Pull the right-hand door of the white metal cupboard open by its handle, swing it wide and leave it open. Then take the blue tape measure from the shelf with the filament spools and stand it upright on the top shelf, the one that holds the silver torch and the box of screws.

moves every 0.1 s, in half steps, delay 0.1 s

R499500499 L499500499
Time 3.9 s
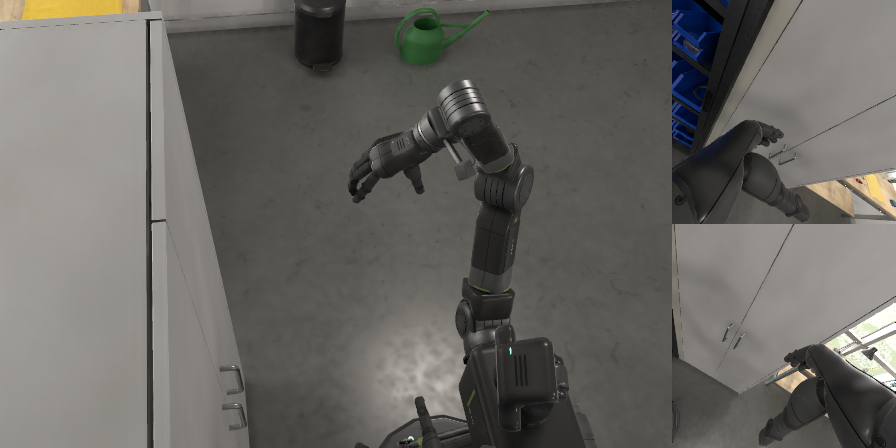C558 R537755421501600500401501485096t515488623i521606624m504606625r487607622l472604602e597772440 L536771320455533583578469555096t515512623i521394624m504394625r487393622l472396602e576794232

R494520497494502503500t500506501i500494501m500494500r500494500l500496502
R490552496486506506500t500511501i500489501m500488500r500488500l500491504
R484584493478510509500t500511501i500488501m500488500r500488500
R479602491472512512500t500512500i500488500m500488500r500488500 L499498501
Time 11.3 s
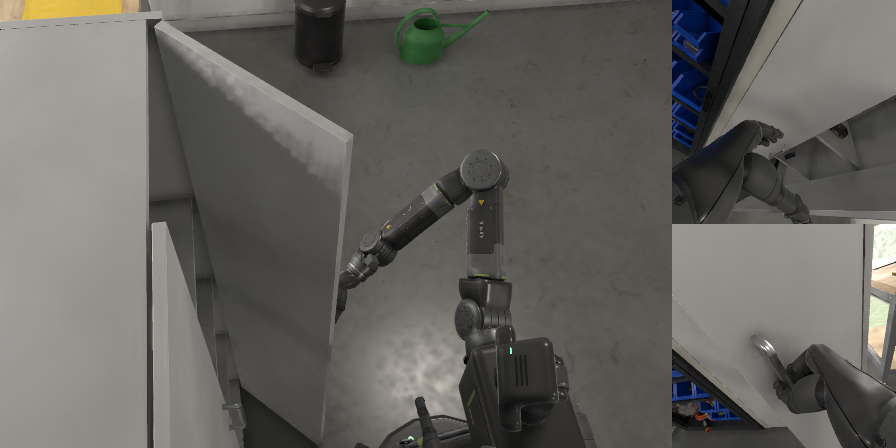C558 R515875409494554416400500507000t514545623i522550626m505550624r487558621l472548609e600808472 L536771319455533583578469555096t515512623i521394624m504394625r487393622l472396602e576794232

R536498608506502500500
R529498610507504498500
R522498611507504498500r500497499
R513498611507504498500
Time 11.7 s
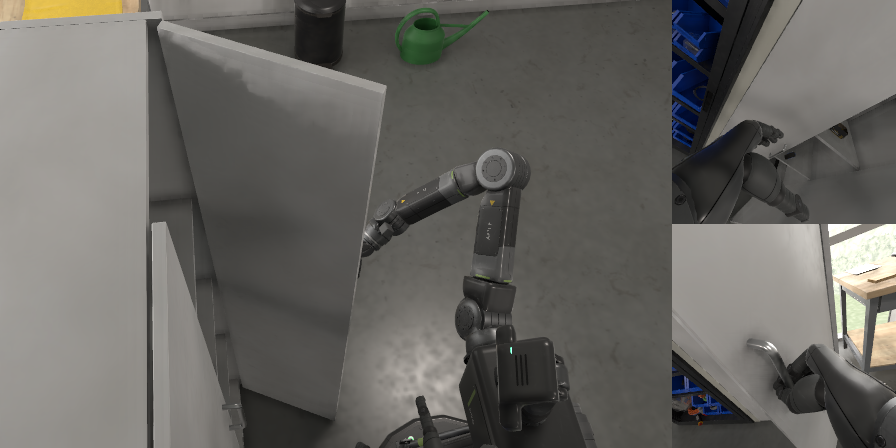C558 R523875431493557418400500509000t514545623i522549625m505550624r487558621l472548609e607798466 L537771320455533583578469555096t515512623i521394624m504394625r487393622l472396602e576794232

R506498613507504498500
R498498613508502497500r501496499
R489498611508500497500
R485498601507500498500t507527486
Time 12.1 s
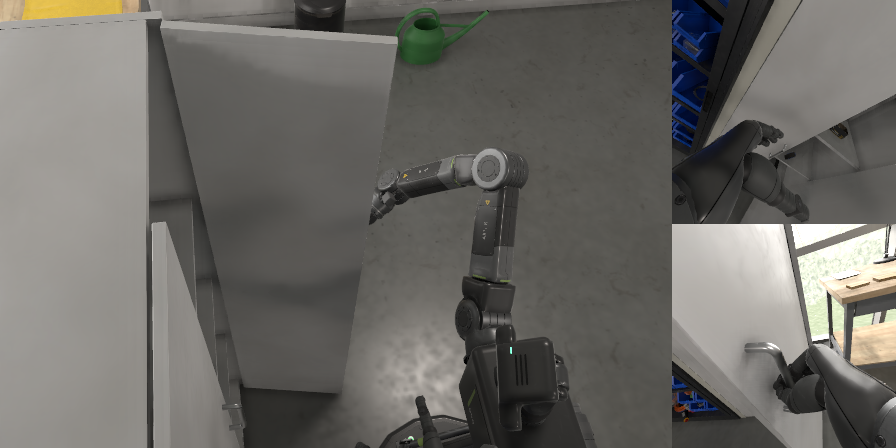C558 R524876457492562422401500510000t514545623i522549625m505550624r488558622l472548609e603798466 L537771320455533583578469555096t515512623i521394624m504394625r487393622l472396602e576794232

R483498585508498500500r500495498
R481498573507496498500
R482498557507494498500
R484498546
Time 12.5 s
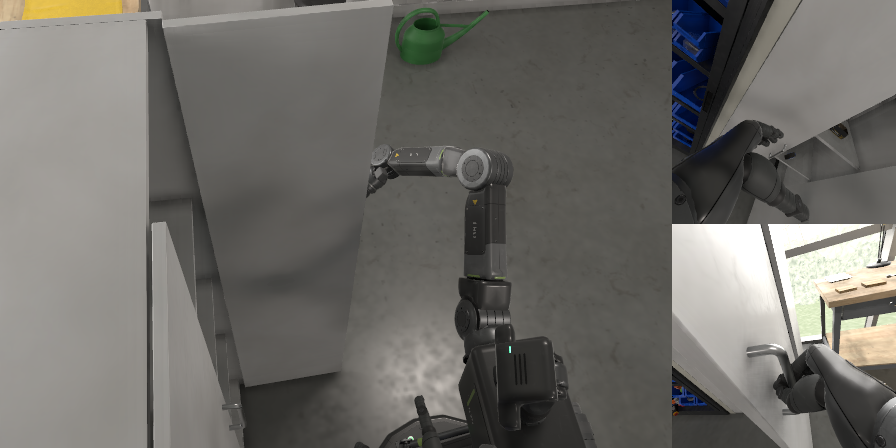C558 R521876473495565424400500507000t514545623i522549625m505550624r487558622l472548609e597803469 L536771320455534583577469555096t515512623i521394624m504394625r487393622l472396602e576794232

R487498537503496500500
R490498529503496500500t505528485i497481491
R495498514
hold
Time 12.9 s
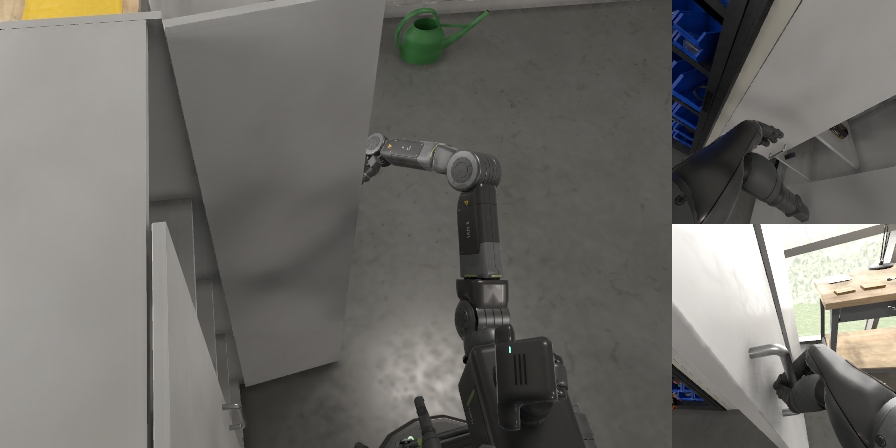C558 R518876479497566425400500504000t514546622i522550625m505550624r487558622l472548609e593807471 L536771320455534583577469555096t515512623i521394624m504394625r487393622l472396602e576794232

R501498499
hold
R501498499501500499500
hold
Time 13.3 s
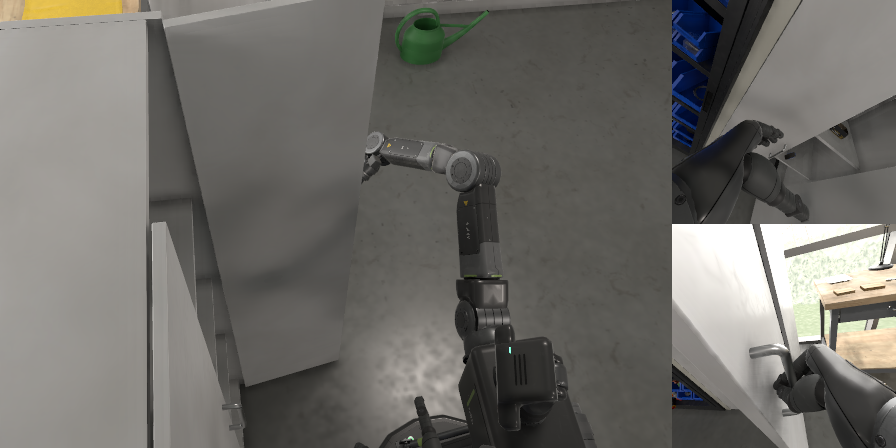C558 R518876480497566425400500504000t514546622i522550626m505550624r487558622l472548609e593807471 L536771320455533583578469555096t515512623i521394624m504394625r487393622l472396602e576794232

hold
R501498501t503517492i498488495m500496498r501497499
R502498504t500503499i500498499m500499500r500499500
R499498504t500499500i500501500m500501500r500501500l500501500
R499498504t500499500i500501500m500501500r500501500l500502500
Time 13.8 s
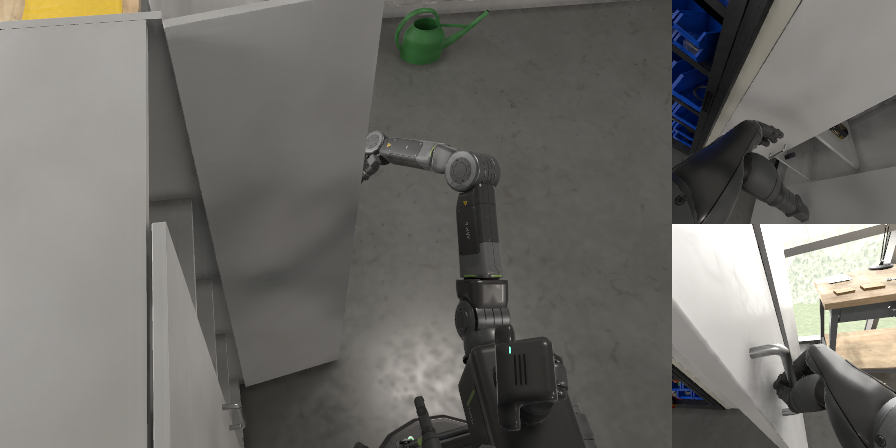C558 R518876480497567426400500504000t514545623i522551626m505551625r487559622l472548609e593807471 L536771320455534583577469555096t515512623i521394624m504394625r487393622l472396602e576794232

R499498504t500498499i499501500m500502499r500502499l500503500
R499498504t500498500i499501500m500503500r500502499l500503500
R499496504t500491501i500508500m500508500r500505499l500510500
R500492508t500485502i500513500m500511501r500510500l499516500
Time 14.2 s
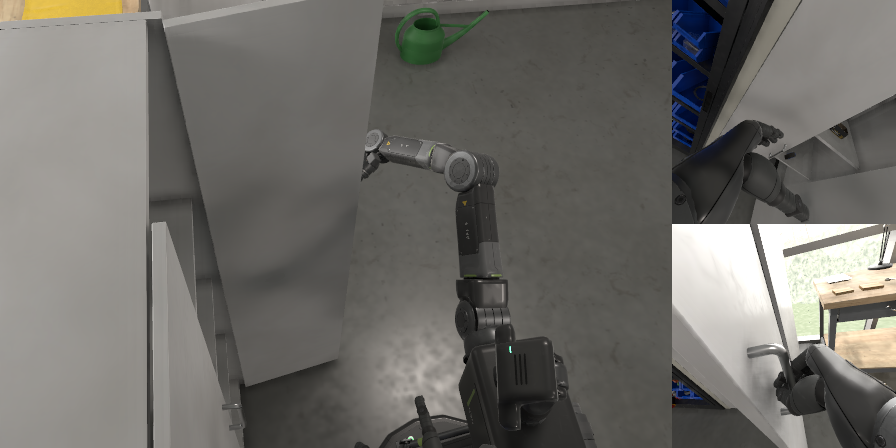C558 R518876482497567426400500504000t514543622i522554626m505554624r487562621l472552609e592808472 L536771320455534583578469555096t515512623i521394624m504394625r487393622l472396602e576794232

R503482520t501482501i500515500m500515500r501510500l500515500
R509470531497502500500t501488501i499511500m499511501r500509500
R521456545493504499500i499506499r500503500l501508500
R537452548490504499500t500498500r500499500
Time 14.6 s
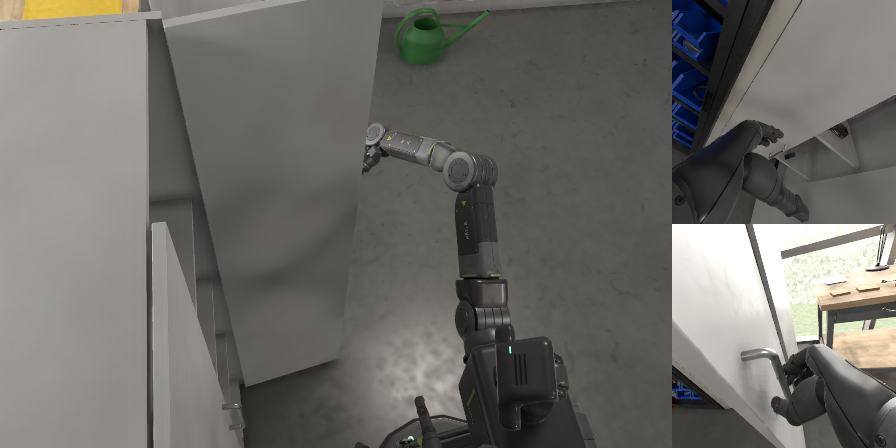C558 R519873486497566425400500505027t515526624i521568626m505568625r488572621l472567609e592809472 L536771320455534583578469555096t515512623i521394624m504394625r487393622l472396602e576794232

R566470529482508499500t500499500r500497500
R591494503472510498500
R601510477467512497500
R596518459467512494500
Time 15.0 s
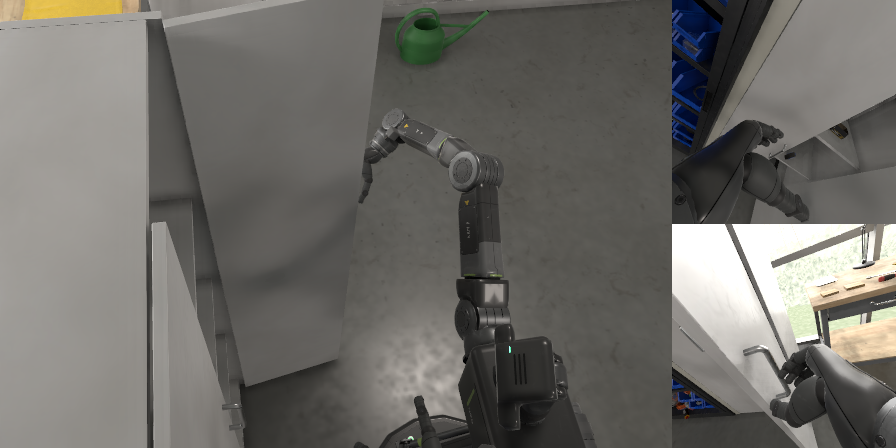C558 R534867492492553416401503511032t515524624i521570625m504570626r487571621l472573609e599808472 L536771320455534583578469555096t515512623i521394624m504394625r487393622l472396602e576794232

R583522438469510492500
R568524422471508492500
R548524405477506492500
R527524396483504492500
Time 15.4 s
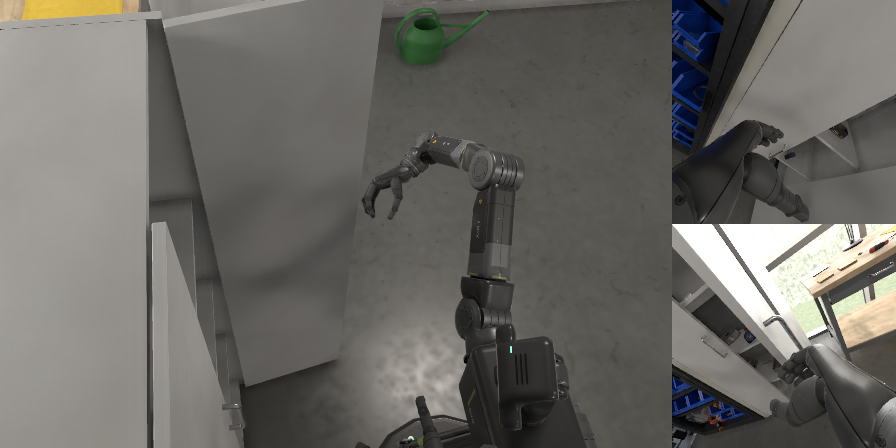C558 R550870481487536408402510517032t515524624i521570625m504570626r487571621l472573609e606804469 L537771320455533583578469555096t515512623i521394624m504394625r487393622l472396602e576794232

R500524395488502492500
R477522396493500493500
R457518399500500494500
R445516404503502494500
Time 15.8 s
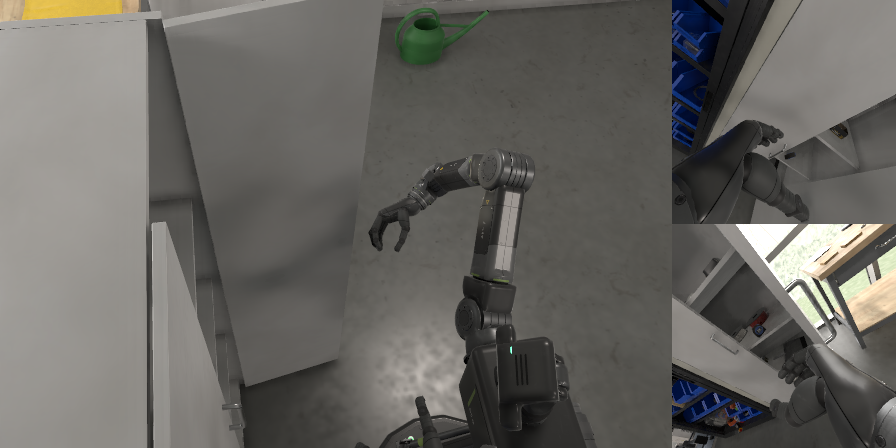C558 R551875459486528405403516519032t515524624i521570625m504570626r487571621l472573609e608798466 L536771320455533583578469555096t515512623i521394624m504394625r487393622l472396602e576794232

R434512410505502494500
R428510416507502496500
R423506422510504495500
R417502427511506497500e492512509
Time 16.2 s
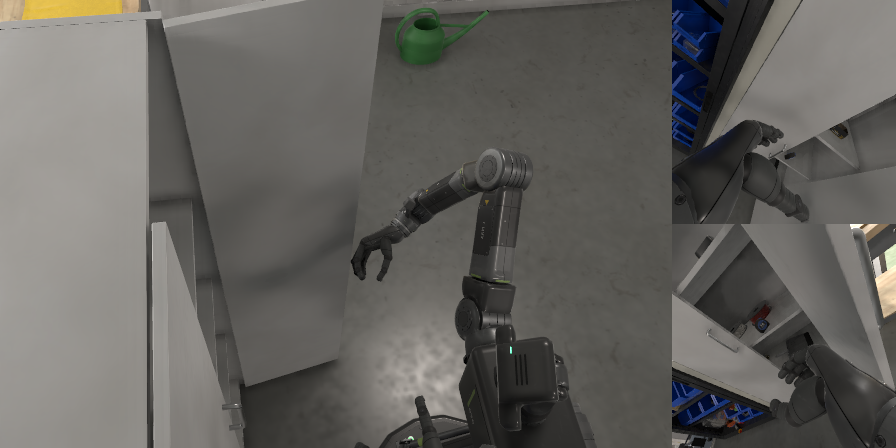C558 R537879438487531406404520520032t515524624i521570625m504570626r487571621l472573609e605797465 L536771320455534583577469555096t515512623i521394624m504394625r487393622l472396602e576794232

R412502433511506497500e488524516
R409504436511506497500
R405504438513508498500
R401500439516510498500
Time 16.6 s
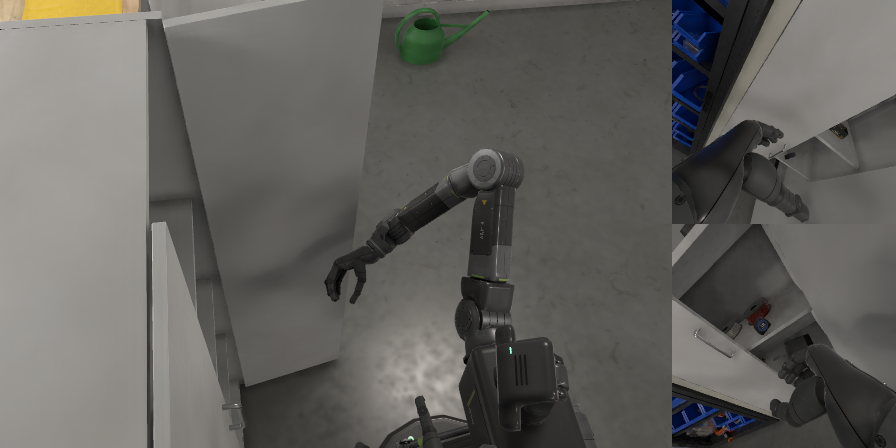C558 R519880424484539409405520525032t515524624i521570625m504570626r487571621l472573609e601803469 L536771320455534583578469555096t515512623i521394624m504394625r487393622l472396602e576794232

R401496445517512500500
R401494448517514500500
R401494453516516501500
R401492459516516501500
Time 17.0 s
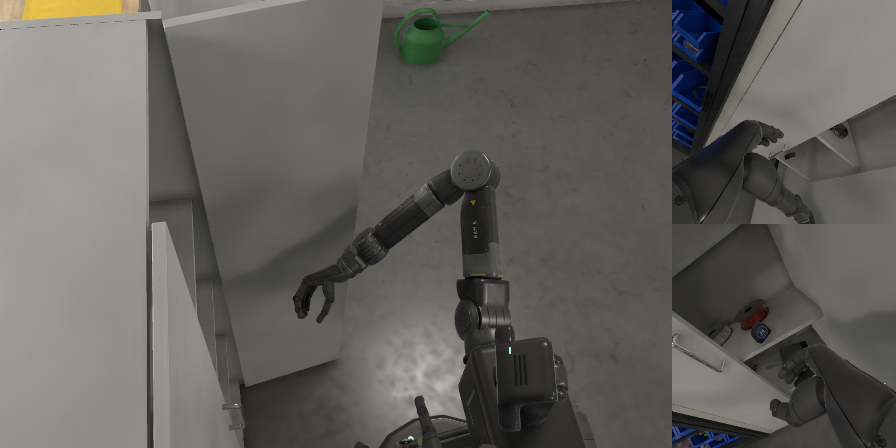C558 R499880413478549416408518534032t515524624i521570625m504570626r487571621l472573609e591818475 L536771320455534583577469555096t515512623i521394624m504394625r487393622l472396602e576794232

R407490470516516501500
R413490478514518502500
R415490485511518502500
R410490487514520502500
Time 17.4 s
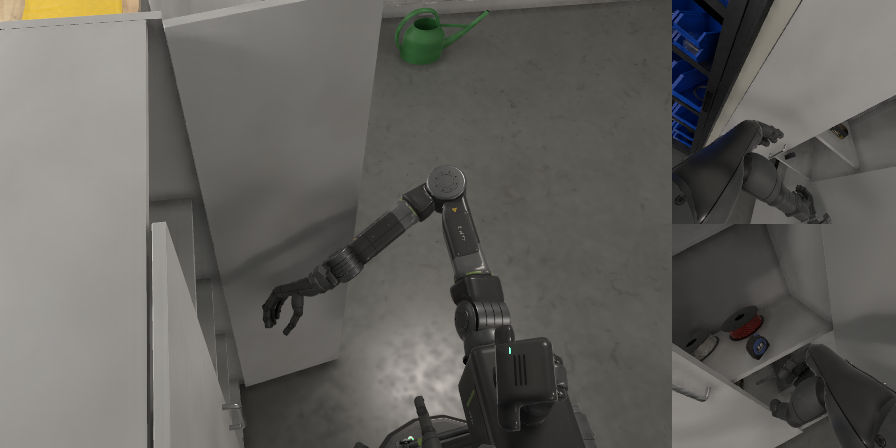C558 R480880407469557424412513546032t515524624i521570625m504570626r487571621l472573609e579848477 L536771320455534583577469555096t515512623i521394624m504394625r487393622l472396602e576794232

R405490484514520502500
R399484485516524504500
R399478487516526504500
R413478493516524504500
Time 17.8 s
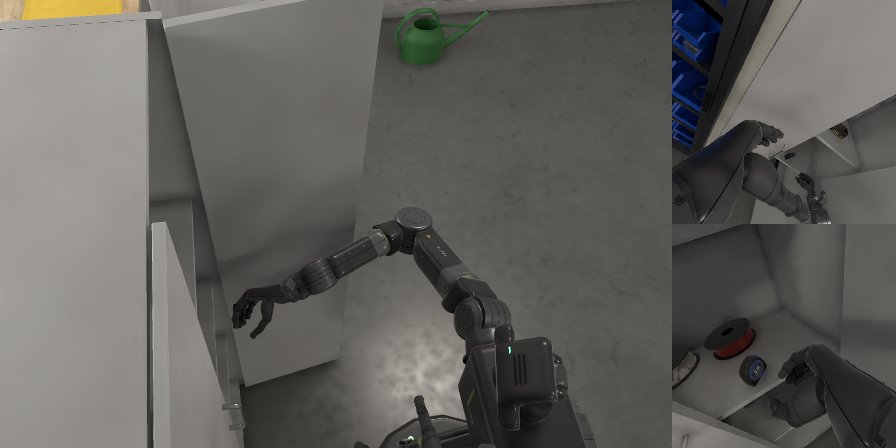C558 R463878405459563434418508557032t515524624i521570625m504570626r487571621l472573609e564870467 L536771320455534583577469555096t515512623i521394624m504394625r487393622l472396602e576794232

R432484499513520504500
R462490503
R487494502503506503500
R500498503501502501500
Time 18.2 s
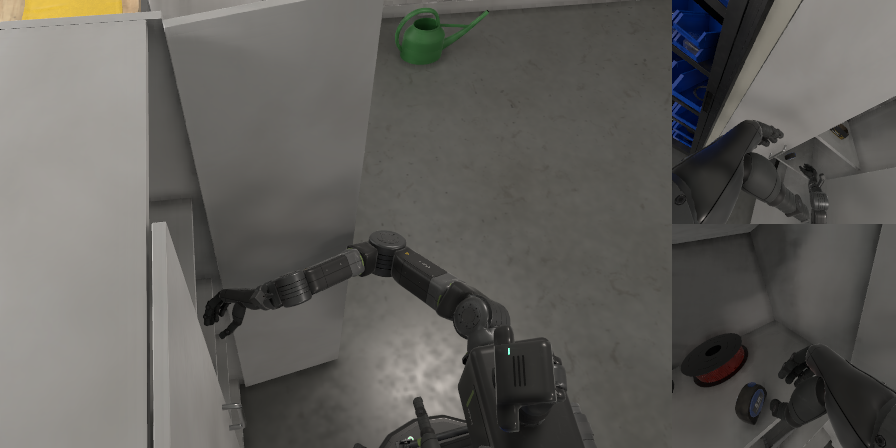C558 R448875405451567445426501567032t515524624i521570625m504570626r487571621l472573609e550875456 L536771319455534583577469555096t515512623i521394624m504394625r487393622l472396602e576794232

hold
hold
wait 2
R501496499
hold
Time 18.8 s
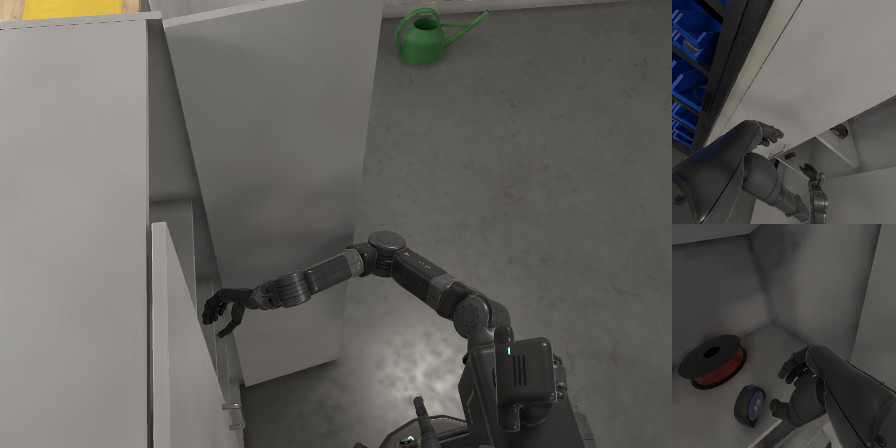C558 R448875405450567446427500568032t515524624i521570625m504570626r487571621l472573609e550875456 L536771320455534583577469555096t515512623i521394624m504394625r487393622l472396602e576794232

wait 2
R498502490t500494500i500505500m500506500r500506500l500506500
R495508482t500489500i500511500m500511500r500511500l500509500
R491514475500502500500t500484500i500516500m500516500r500516500l500515500
R489516471t500482500i500517500m500517500r500516500l500516498
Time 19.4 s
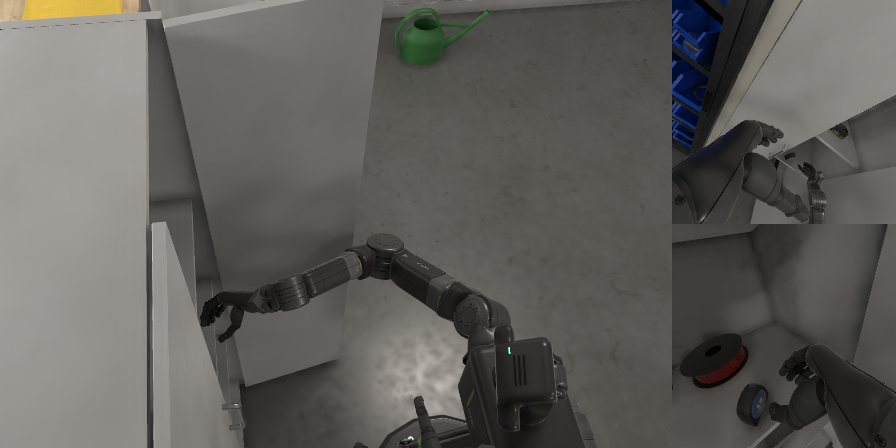C558 R447877402450567446427500568052t515514624i521581625m504581626r487581622l472583610e548876454 L536771320455534583577469555096t515512623i521394624m504394625r487393622l472396602e576794232

R486520465500502500500t500482500i500517500m500518500r500518500l500515496e482510478
R483522465t500483500i500516500m500516500r500513500l500511495
R481526465r500510500l500508496
R479528467r500506500
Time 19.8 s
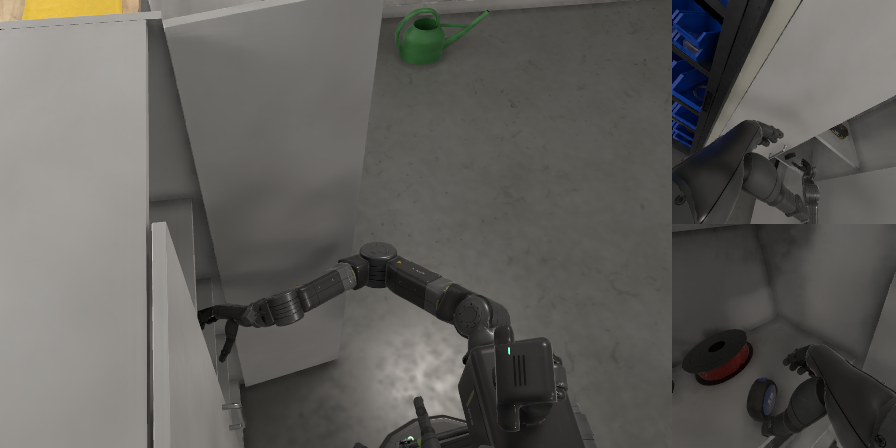C558 R443882395449567446428501569094t515492624i521602625m504601626r487600622l473597606e544879448 L536771319455534583577469555096t515512623i521394624m504394625r487393622l472396602e576794232

R478530468500502500500r500503500
R476528470l499504498
R477526472
R481524477
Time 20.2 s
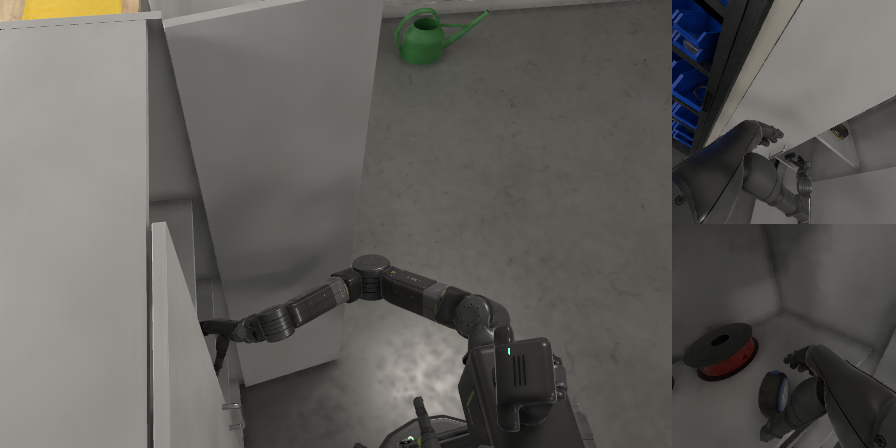C558 R438888390449567446428501569096t515492624i521603625m504602626r487603622l473599605e542882443 L536771319455534583577469555096t515512623i521394624m504394625r487393622l472396602e576794232

R488518483
R494512489
R497504494
hold
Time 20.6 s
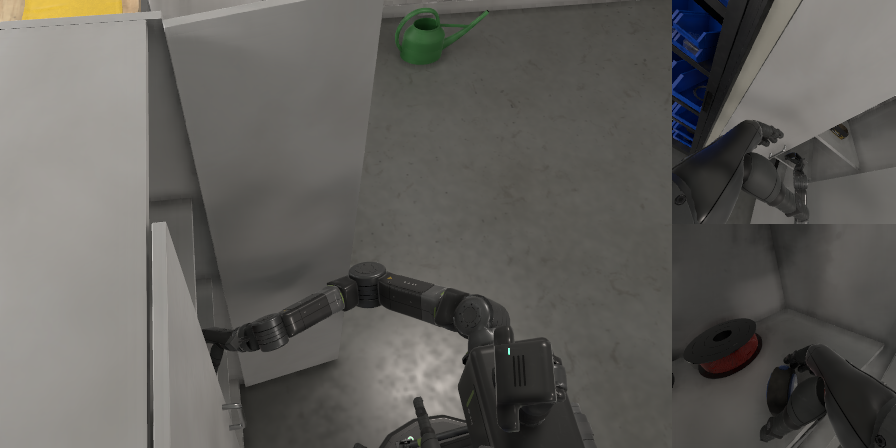C558 R435892386449567446428501569096t515491624i521603625m504602626r487603622l472600604e540884438 L536771319455534583577469555096t515512623i521394624m504394625r487393622l472396602e576794232

hold
R503498500
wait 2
R502502507t500506500i500496500m500496499r500495500l500495502
R499506513t500512500i500491500m500490499r500489500l500490504
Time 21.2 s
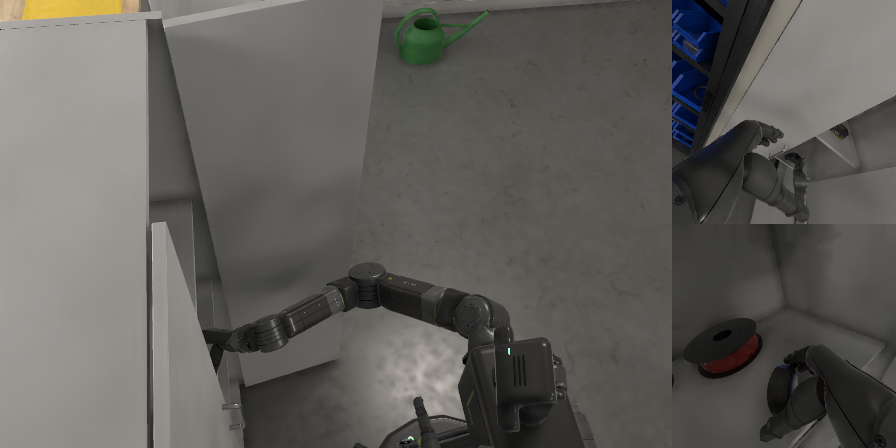C558 R435892387449567447428501570093t515493624i521601626m504601626r487602622l472599605e540884438 L536771319455534583577469555096t515512623i521394624m504394625r487393622l472396602e576794232

R499506513t500512500i500489500m500489500r500488500l500489504
Rt500511500i500490500m500487501r500489500l500489502
Rt500512500i500489500m500488500r500488500l499498500
Rt500506500i500489500m500494500r500495500l499501499
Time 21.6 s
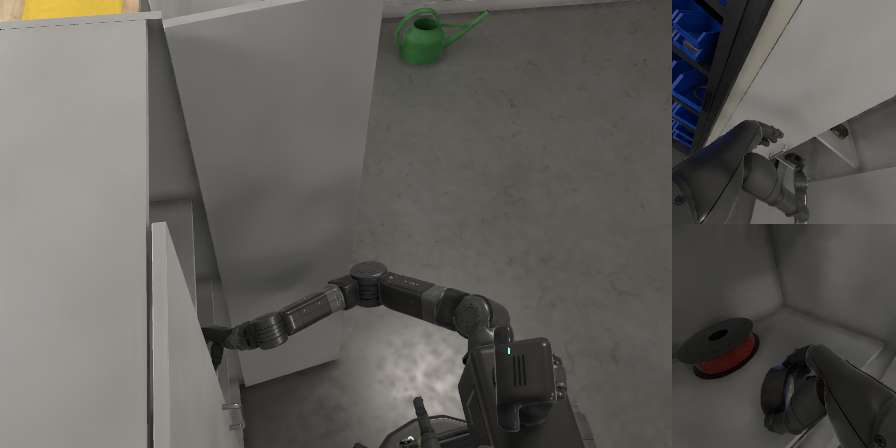C558 R435893389449567447428501570068t515506624i521589626m504589626r487588622l473582611e540884439 L536771320455534583577469555096t515512623i521394624m504394625r487393622l472396602e576794232

R503492497t500508500i500499500m500499499l499505498
R504470498t501522498i500495500m500495499l499505498
R506440500500498500500t502535495i500489500m500491499l499505498
R510412501t503533494i500485499m501489499e485462513
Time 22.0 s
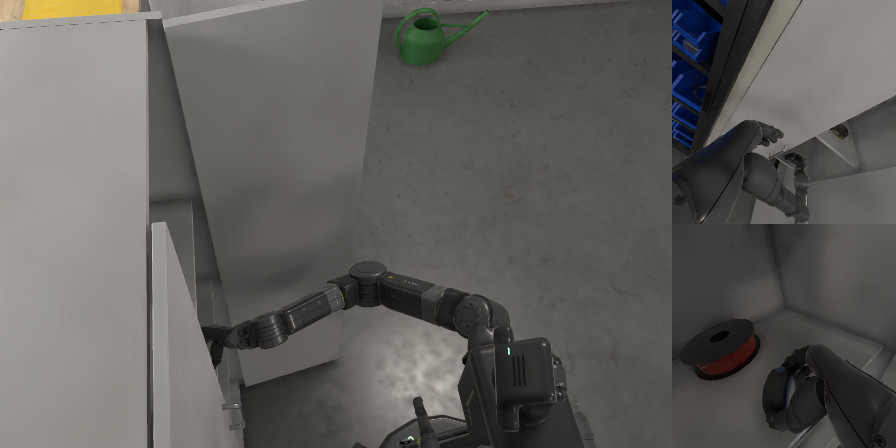C558 R435888388449567446428501569053t515518624i521583626m503588625r487585622l473583611e539882439 L536771319455534583577469555096t515512623i521394624m504394625r487393622l472396602e576794232

R518398501500496500500t503528493i500482497m501481497r500498500l499502498
R529398508500496500500t499481503i500503500m500497501r500494500l500494499
R534402513500496500500t498473505i500509501m500503501r500496500l500497499
R543402519l500500499
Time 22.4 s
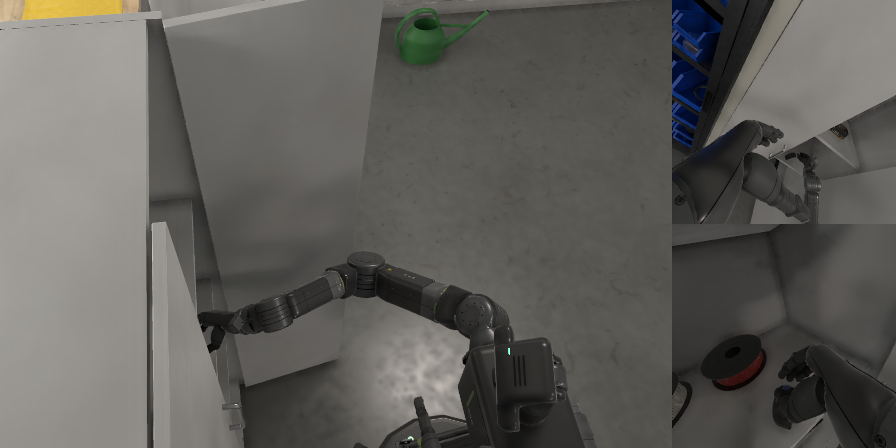C558 R440868390450567445426501568038t516524623i521576625m504577625r487580622l473579610e537874443 L536771319455534583577469555096t515512623i521394624m504394625r487393622l472396602e576794232

R549402521
R552406527e504456528
R549408530
R549408533500502500500
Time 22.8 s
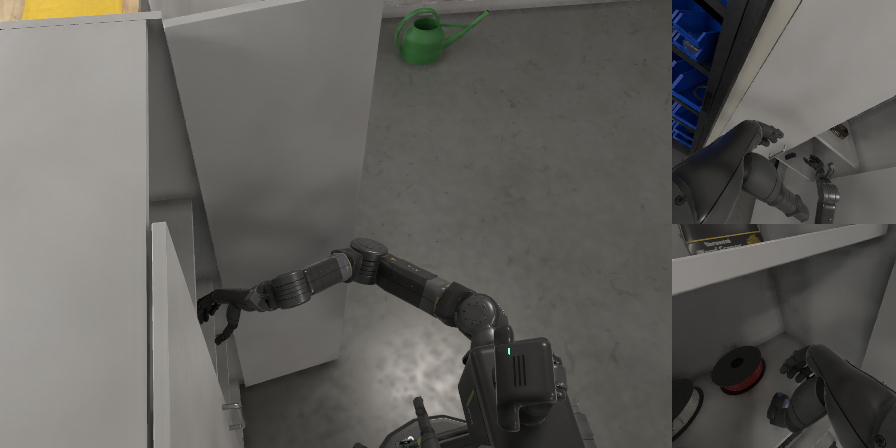C558 R449851395450567445426501568051t515514624i521580626m504580625r487580622l473582609e537867447 L536771319455534583577469555096t515512623i521394624m504394625r487393622l472396602e576794232

R549404530
R545404526500502500500
R536402526500504500500
R528394526
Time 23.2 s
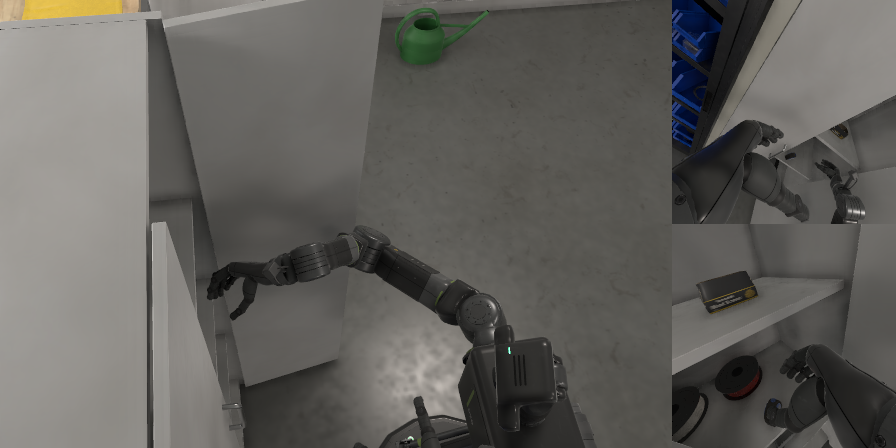C558 R459828402449567446428501569051t515514624i521580626m504580625r487580622l473582609e536856450 L536771320455534583577469555096t515512623i521394624m504394625r487393622l472396602e576794232

R518390522501502499500e478430485
R508386518500502500500e475420477
R496390513500506500500e474420467
R479392511501510501500e473416458
